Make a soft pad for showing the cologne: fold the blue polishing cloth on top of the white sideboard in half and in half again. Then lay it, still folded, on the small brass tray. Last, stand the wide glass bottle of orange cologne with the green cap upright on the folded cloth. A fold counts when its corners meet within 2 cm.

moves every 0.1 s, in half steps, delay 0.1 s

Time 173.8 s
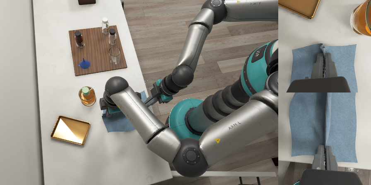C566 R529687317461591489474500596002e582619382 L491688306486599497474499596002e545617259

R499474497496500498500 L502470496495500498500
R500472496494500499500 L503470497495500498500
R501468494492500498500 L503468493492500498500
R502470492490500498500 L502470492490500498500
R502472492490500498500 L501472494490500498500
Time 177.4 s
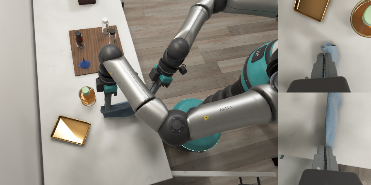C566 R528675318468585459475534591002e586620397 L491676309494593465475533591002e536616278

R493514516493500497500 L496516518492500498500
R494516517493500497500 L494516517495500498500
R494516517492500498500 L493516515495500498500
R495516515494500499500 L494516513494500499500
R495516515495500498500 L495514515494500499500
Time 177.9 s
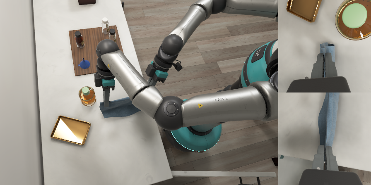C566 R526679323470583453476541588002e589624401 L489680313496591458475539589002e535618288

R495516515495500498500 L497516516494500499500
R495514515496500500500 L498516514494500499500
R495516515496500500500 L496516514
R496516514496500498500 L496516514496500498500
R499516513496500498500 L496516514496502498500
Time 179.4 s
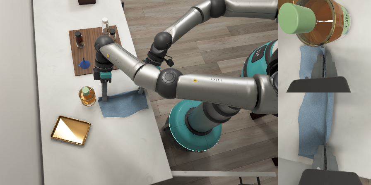C566 R524690332471578445477550583002e594632404 L486690322498587450477548584002e538622310

hold
R499498502500500500516 L499500502498500499516
R498496504500500500517 L500498504498500499517
R497494507 L498496508
R495494511500500500507 L498494510500500500504
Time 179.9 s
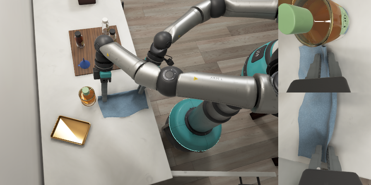C566 R523690333471578445477550583014e595631404 L486690323498586449477549584017e538622312

R495492515 L496492514
R497488516 L495488515500500500503
R502486514 L497484516
R507484514500500500505 L498484514
R508482512 L499482513
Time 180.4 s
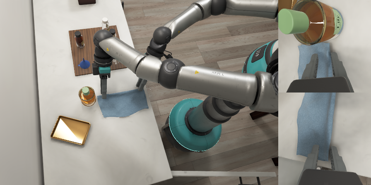C566 R523687336471578445477550583021e595630407 L486687327498586449477549584024e539620318

R506482511 L499478513500500500504
R507480510 L499478511
R507478510500500500504 L501480507
R506480507 L500482504
R502484505 L499486502
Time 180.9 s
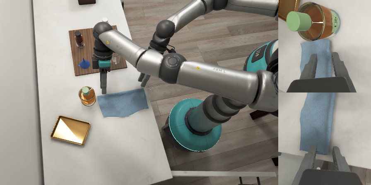C566 R525682340471578445477550583030e597627411 L486682330498586449477549584028e539617320

R500492504 L499492502
L500498500500500500505
hold
hold
L500500500500500500497
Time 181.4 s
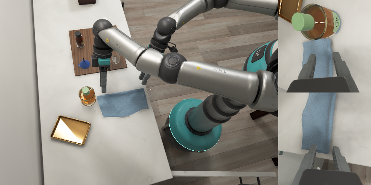C566 R525680340471578445477550583030e597626412 L485680330498586449477549584033e539616320

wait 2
R504496502503500499500 L503500499503504499508
R506492505503502497505 L508498497503510497515e488498459
R505490509503504497500 L510498493503512497500
R504488511505504498500 L511500496503512497495
R506488511506504496500 L512500497504514495500
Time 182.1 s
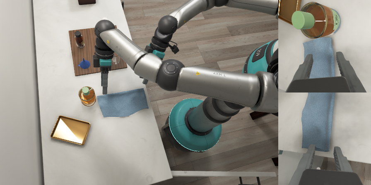C566 R526678341472580447479549585035e597624413 L487679329496587451483548586048e537616313

R508486510506504496500 L512498497505516494491
R510486511506504496500 L513498495505518494500
R511484514508504497500 L513498495505520494500
R511482514508504497505 L511496494505520494500
R509480513506506496504 L511496494505520494505
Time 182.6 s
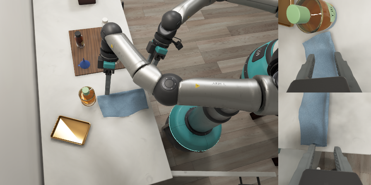C566 R528675345472584453484544588035e597620415 L490679328493590456499544590037e535617302

R511480514508506497500 L515498496507522494500
R515482516508506497500 L517500497507524494500
R516480518509506495500 L515500496506524492500
R513478519509506495504 L513500495506524492505
R510478518509504495500 L513500495508524493500e501490465
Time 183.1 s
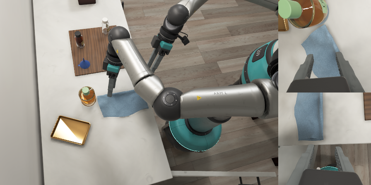C566 R532669349472588461491538592039e597615418 L494679327490592463521538590042e535617292

R510478518509504495504 L516498494508524493504
R508478521509506495500 L514498493506524492500
R510480522510508493504 L515500491506526492503
R512480521510508493500 L514502493508526493500
R514478522509506495504 L514502493508526493504
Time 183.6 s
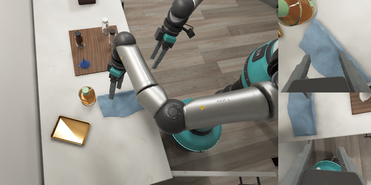C566 R535663354475592470498530595050e597608420 L498678325488595472545530584054e536616283

R513476524509506495500 L514504493508526493500
R513472524509506495505 L514504493508526493504
R512472523511506496500 L514504493508526493500
R509474524511506496503 L513504495506524492503
R511474525509506495500 L512506492505524494500
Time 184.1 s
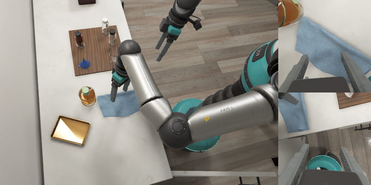C566 R538656361477595480504521598059e598602421 L502679323489598482566521572062e538615274

R511474525509506495504 L512506492507524494503
R512476523509506495500 L512506492508524493500
R511480520507506494504 L510504493508524493503
R509480519509506495500 L510504493505522494500
R510482518509504495503 L508504493505522494500
